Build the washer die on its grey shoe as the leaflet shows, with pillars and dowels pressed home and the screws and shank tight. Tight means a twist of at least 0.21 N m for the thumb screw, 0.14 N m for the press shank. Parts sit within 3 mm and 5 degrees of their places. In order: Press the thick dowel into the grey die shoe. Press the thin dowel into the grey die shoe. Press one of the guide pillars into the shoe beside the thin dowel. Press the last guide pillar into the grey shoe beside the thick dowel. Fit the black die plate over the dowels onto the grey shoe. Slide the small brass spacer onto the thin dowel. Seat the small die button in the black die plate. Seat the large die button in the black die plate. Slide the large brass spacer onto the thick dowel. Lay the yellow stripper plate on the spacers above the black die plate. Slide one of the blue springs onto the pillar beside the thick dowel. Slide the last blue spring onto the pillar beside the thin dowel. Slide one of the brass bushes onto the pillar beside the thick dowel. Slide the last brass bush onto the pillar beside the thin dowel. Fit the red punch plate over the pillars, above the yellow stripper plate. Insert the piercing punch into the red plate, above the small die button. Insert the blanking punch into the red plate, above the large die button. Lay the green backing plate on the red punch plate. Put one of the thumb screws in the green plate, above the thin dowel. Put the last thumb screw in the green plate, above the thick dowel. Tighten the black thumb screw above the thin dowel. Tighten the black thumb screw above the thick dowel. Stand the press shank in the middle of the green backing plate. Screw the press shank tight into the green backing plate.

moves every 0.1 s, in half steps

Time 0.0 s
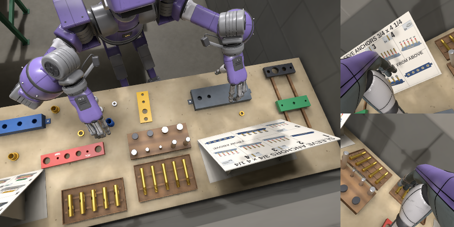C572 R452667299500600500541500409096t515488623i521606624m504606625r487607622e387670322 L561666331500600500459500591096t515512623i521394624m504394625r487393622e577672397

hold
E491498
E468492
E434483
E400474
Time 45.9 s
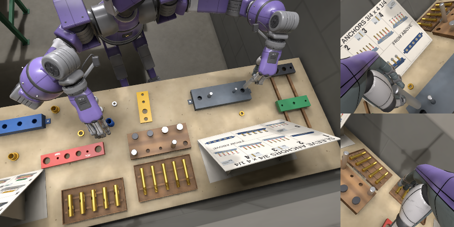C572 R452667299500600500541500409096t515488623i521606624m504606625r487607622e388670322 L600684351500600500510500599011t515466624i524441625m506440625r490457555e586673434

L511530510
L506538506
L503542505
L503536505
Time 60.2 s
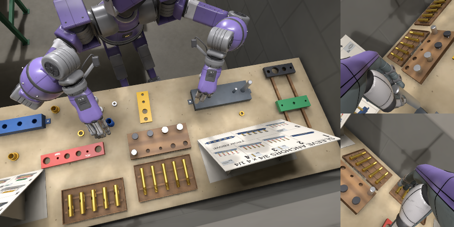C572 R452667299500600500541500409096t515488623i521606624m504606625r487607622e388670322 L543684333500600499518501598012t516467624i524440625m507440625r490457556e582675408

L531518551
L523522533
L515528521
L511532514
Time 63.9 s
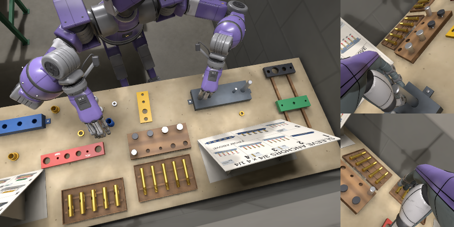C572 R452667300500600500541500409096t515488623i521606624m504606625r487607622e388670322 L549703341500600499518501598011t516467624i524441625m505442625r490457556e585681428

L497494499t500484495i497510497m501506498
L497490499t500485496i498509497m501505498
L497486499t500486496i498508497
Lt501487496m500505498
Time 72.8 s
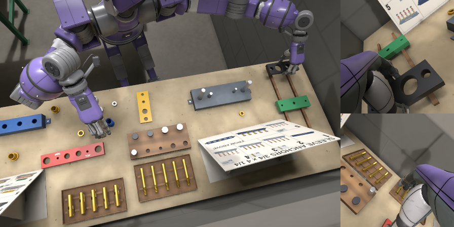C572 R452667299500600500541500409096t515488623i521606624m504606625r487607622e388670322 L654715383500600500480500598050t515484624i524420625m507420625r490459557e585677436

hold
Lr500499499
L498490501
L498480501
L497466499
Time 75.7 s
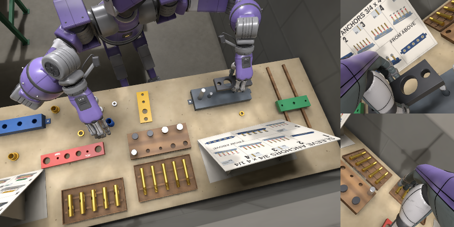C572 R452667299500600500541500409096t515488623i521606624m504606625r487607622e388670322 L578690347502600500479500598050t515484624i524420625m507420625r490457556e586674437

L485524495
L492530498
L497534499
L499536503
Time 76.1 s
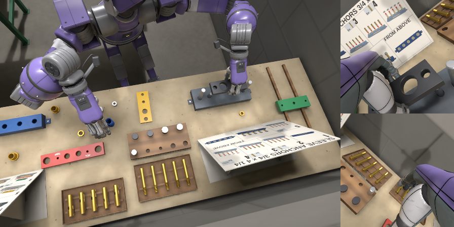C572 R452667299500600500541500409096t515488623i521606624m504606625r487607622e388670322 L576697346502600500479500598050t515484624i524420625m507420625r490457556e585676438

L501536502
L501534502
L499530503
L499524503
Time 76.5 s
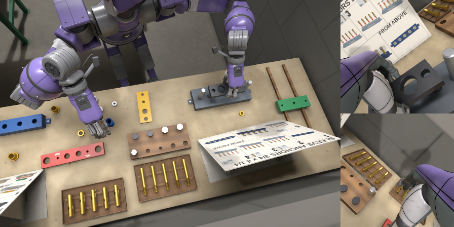C572 R452667299500600500541500409096t515488623i521606624m504606625r487607622e388670322 L576705347502600500479500598050t515484624i524420625m507420625r490457556e585677441

L498512501
L498500501
L498494501
hold
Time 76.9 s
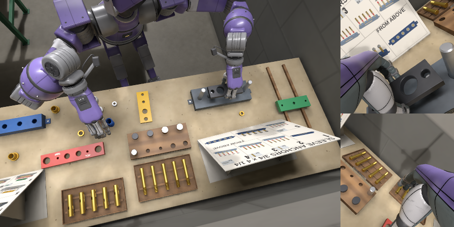C572 R452667299500600500541500409096t515488623i521606624m504606625r487607622e388670322 L576707347502600500479500598050t515484624i524420625m507420625r490457556e585677442

hold
hold
L500494500501500497500
hold
L497496499502500496500
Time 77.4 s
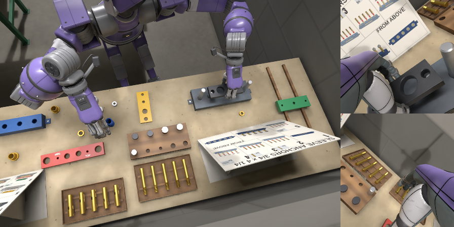C572 R452667299500600500541500409096t515488623i521606624m504606625r487607622e388670322 L576707347503600501479500598050t515484624i524420625m507420625r490457556e585677442

L497498499
L498500501
L499504503
L499506503
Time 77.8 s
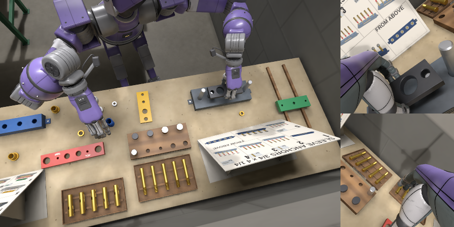C572 R452667299500600500541500409096t515488623i521606624m504606625r487607622e388670322 L576708347504600502479499598050t515484624i524420625m507420625r490457556e585678441

L500508500
L500512500
L500514500
L501514502
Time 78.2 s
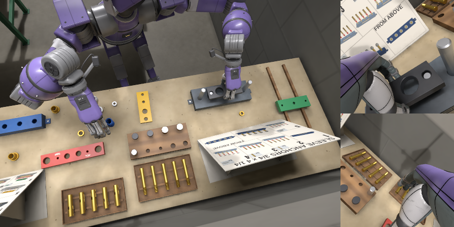C572 R452667300500600500541500409096t515488623i521606624m504606625r487607622e388670322 L576709347504600501479500598050t515484624i524420625m507420625r490457556e585678442

L501506502
hold
hold
L500500500
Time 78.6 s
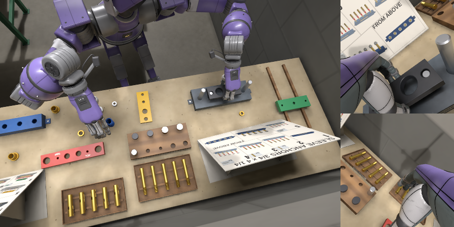C572 R452667299500600500541500409096t515488623i521606624m504606625r487607622e388670322 L576711347504600502479499598050t515485624i524420626m507420625r490457556e585678442

L500508500
L501514502
L501512502
L500512500
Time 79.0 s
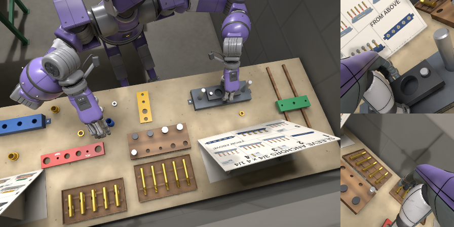C572 R452667299500600500541500409096t515488623i521606624m504606625r487607622e388670322 L576715347504600502480499598050t516485624i524420626m507420625r490457556e585679443

L500512500
L500512500
L500510500
L500504500
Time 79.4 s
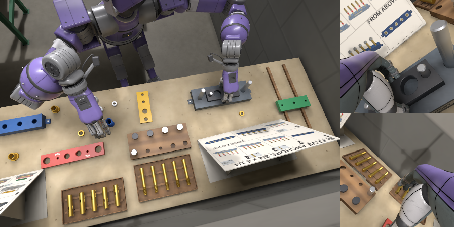C572 R452667299500600500541500409096t515488623i521606624m504606625r487607622e388670322 L576718347504600501479499598050t516485624i524420625m507420625r490457556e585680443

hold
Lt503464489i498519496m499519495
hold
L501502502
L501506502
L500508500
Lt504463488i498519496m499520494
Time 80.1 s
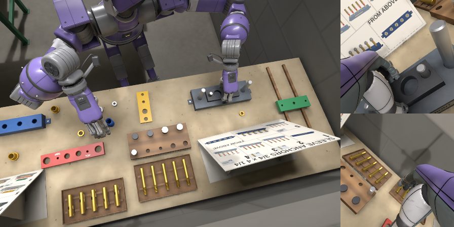C572 R452667300500600500541500409096t515488623i521606624m504606625r487607622e388670322 L576718347504600500479500598044t514482624i524424625m507423625r490457556e585679443

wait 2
L500506500t502480496i499510499m499510498
L500500500t500499500i500500501m500501500
L499498498t500501500i500499500m500499500
L499498498t500501500i500499500m500498500
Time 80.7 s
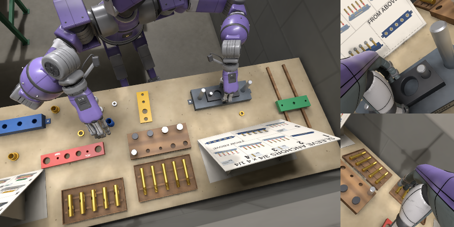C572 R452667299500600500541500409096t515488623i521606624m504606625r487607622e388670322 L576717347504600501479500598047t514484624i524422626m507422625r490457556e585680443

Lt500501500i500498500m500498500
Lt500502500i500497500m500497500
Lt501509500i500492500m500492500r500501504
Lt501513500i500488500m500487500r500501505
Lt501511500i500489500r500501505
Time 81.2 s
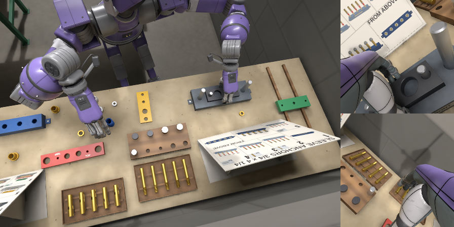C572 R452667299500600500541500409096t515488623i521606624m504606625r487607622e388670322 L576717347504600501479499598065t515493624i524413626m507413625r490458559e585680443

Li500495500m499495500r500501505
Li500499499r500501505
Lr500501504
hold
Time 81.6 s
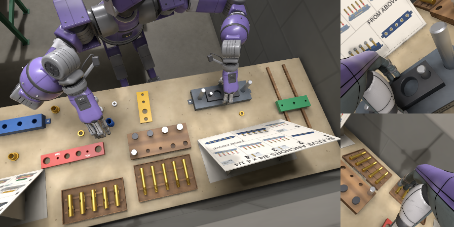C572 R452667299500600500541500409096t515488623i521606624m504606625r487607622e388670322 L575717347504600501479499598076t515499624i524408625m506408625r490460565e585680443

hold
L500486500t500499500
L501472502
L501454502
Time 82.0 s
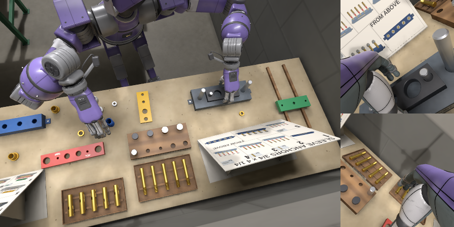C572 R452667299500600500541500409096t515488623i521606624m504606625r487607622e388670322 L576713347504600501479500598075t515498624i524408625m506408625r490460566e585679442

L501446502
L506446494500496500500e503486482
L513454487501490502500
L523466476499480503500
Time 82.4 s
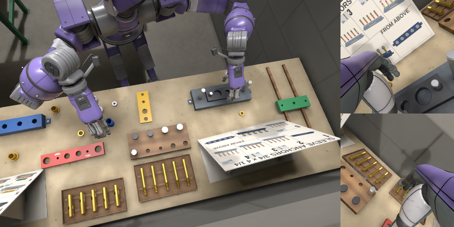C572 R452667300500600500541500409096t515488623i521606624m504606625r487607622e388670322 L577703345503600502475499597075t515498624i524408625m506408625r490460566e585677439

L531480467499474503500
L537490461498470501500
L539492457498468501500
L537494461498470501500
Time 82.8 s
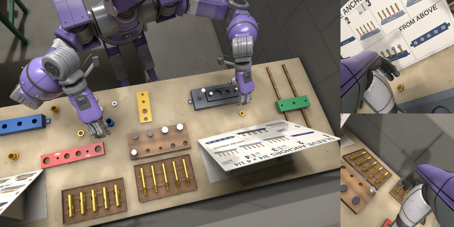C572 R452667299500600500541500409096t515488623i521606624m504606625r487607622e388670322 L584701338501600501457500590075t515498624i524408625m506408625r490460566e585678429

L531494467498474501500
L523496476498480501500
L514498484498488501500
hold
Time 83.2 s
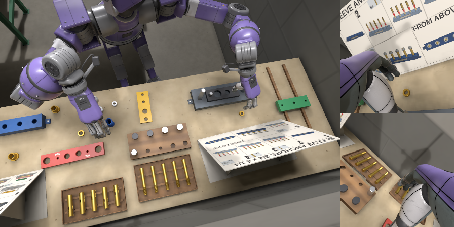C572 R452667299500600500541500409096t515488623i521606624m504606625r487607622e388670322 L589700333500600500445499583075t515498624i524408625m506408625r490460566e585679423

L502500496499498498500
L500500500
L500500500
hold
Lt500502500i499498500m500506499
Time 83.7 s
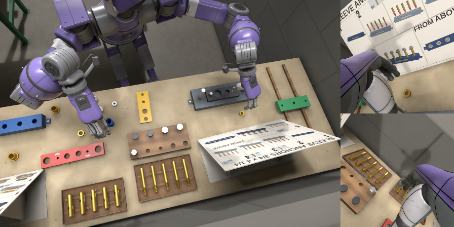C572 R452667299500600500541500409096t515488623i521606624m504606625r487607622e388670322 L589700332500600500444500583075t515498624i524408625m506408625r490460566e585679422

Lt500506500i496493500m499523491
Lt500510500i494489500m499543470
Lt500511499i493489499m500539456
Lm501521465
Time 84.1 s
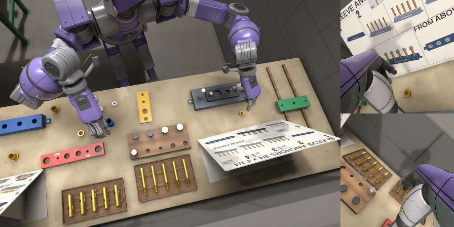C572 R452667299500600500541500409096t515488623i521606624m504606625r487607622e388670322 L589700332500600500444500583071t515507624i519398625m505445604r490460566e585679422

Lt500504499
Lm501502493
Lm500500495
hold
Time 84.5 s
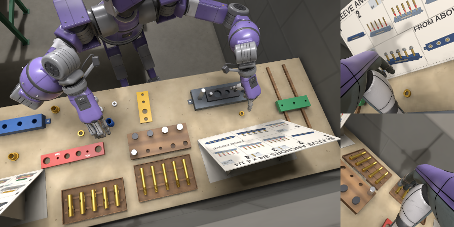C572 R452667299500600500541500409096t515488623i521606624m504606625r487607622e388670322 L589700332500600500444500583072t515512623i516394624m506457577r490460566e585679422

hold
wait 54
L510506494t500496502i499508502
L520514487t500492502i499511502
L531526478t500488501i500514500
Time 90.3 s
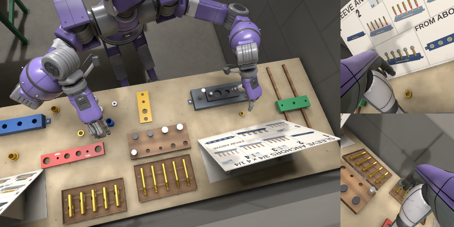C572 R452667300500600500541500409096t515488623i521606624m504606625r487607622e388670322 L591701331500600500444500583065t515509624i515402625m506456574r490460566e584680422

L538534474t500488500i500512494
L533536477t500491500i500511488
L523534484i501511484
L514532489t500499497i501510489
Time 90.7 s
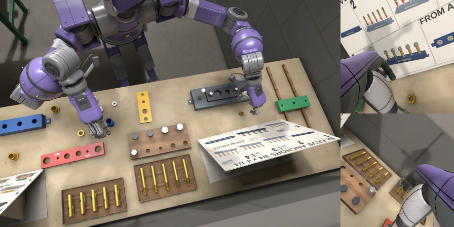C572 R452667299500600500541500409096t515488623i521606624m504606625r487607622e388670322 L598708327500600500444500583043t515496625i515420613m506456574r490460566e584682419

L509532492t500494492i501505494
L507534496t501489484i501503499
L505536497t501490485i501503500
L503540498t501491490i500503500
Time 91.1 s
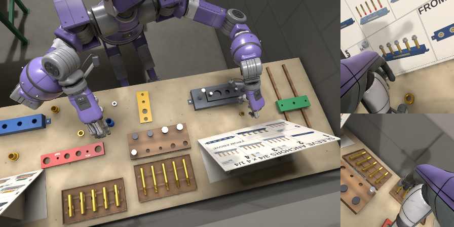C572 R452667299500600500541500409096t515488623i521606624m504606625r487607622e388670322 L599715326500600500444500583029t516485610i517426608m506456574r490460566e583685419

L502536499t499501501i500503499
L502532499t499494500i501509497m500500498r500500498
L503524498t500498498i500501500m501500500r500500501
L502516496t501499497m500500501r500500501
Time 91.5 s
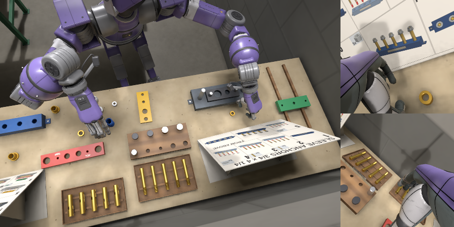C572 R452667300500600500541500409096t515488623i521606624m504606625r487607622e388670322 L600721325500600500444500583022t515481609i517432606m506456573r490460565e583687420

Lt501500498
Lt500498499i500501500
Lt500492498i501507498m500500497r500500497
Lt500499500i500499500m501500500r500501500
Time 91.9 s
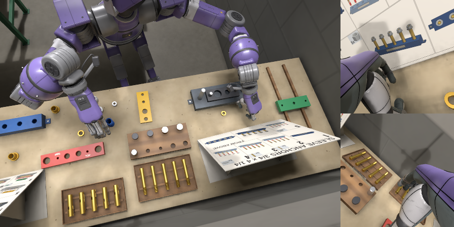C572 R452667300500600500541500409096t515488623i521606624m504606625r487607622e388670322 L600722325500600500444500583019t516477606i517432607m506456574r490460565e583688419

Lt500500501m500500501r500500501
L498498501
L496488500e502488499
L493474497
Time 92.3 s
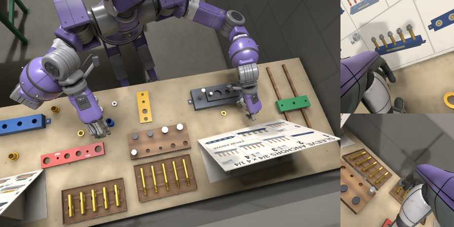C572 R452667300500600500541500409096t515488623i521606624m504606625r487607622e388670322 L599722325500600500444500583020t516477607i517429607m506456574r490460566e583687419

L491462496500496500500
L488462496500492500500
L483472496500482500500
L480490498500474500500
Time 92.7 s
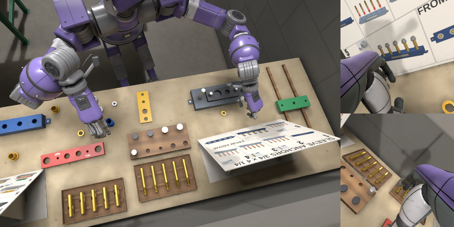C572 R452667300500600500541500409096t515488623i521606624m504606625r487607622e388670322 L597715324500600500439500579020t516477607i517429607m506456575r490460566e583685417

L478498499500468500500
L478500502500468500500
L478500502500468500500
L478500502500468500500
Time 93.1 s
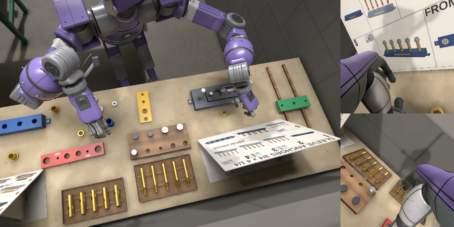C572 R452667299500600500541500409096t515488623i521606624m504606625r487607622e388670322 L593714324500600499422500563020t516477607i517429607m506456575r490460566e582686413

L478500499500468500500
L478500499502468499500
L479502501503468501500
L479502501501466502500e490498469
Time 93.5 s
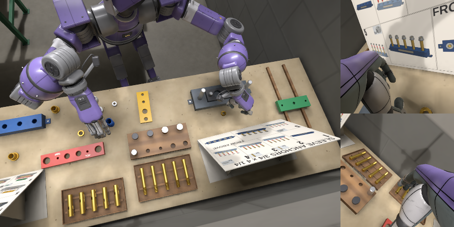C572 R452667299500600500541500409096t515488623i521606624m504606625r487607622e388670322 L588714325500600500410500544020t516477607i517429607m506456575r490460566e580687407

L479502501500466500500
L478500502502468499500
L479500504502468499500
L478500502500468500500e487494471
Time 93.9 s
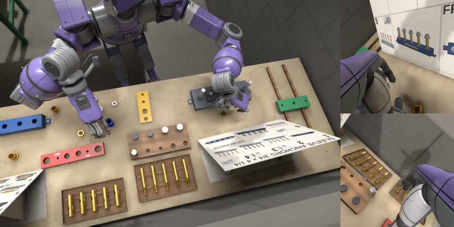C572 R452667300500600500541500409096t515488623i521606624m504606625r487607622e388670322 L584715325500600500402500521020t516477607i517429607m506456575r490460566e577687401

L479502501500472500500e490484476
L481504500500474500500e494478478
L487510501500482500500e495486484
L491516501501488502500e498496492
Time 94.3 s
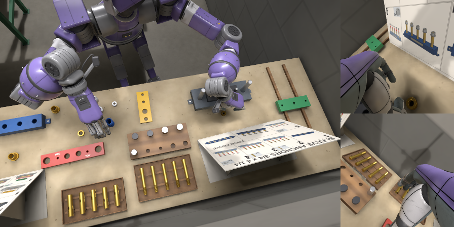C572 R452667299500600500541500409096t515488623i521606624m504606625r487607622e388670322 L580716325500600500400500503020t516477607i517429607m506456575r490460566e575684397

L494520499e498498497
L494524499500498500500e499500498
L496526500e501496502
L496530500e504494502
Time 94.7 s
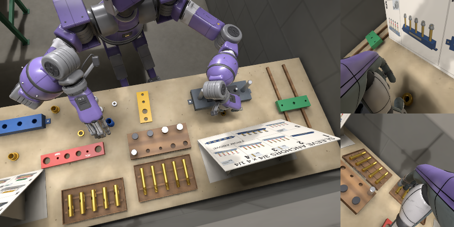C572 R452667299500600500541500409096t515488623i521606624m504606625r487607622e387670322 L579720325500600500400500500020t516477607i517429607m506456575r490460566e575684397

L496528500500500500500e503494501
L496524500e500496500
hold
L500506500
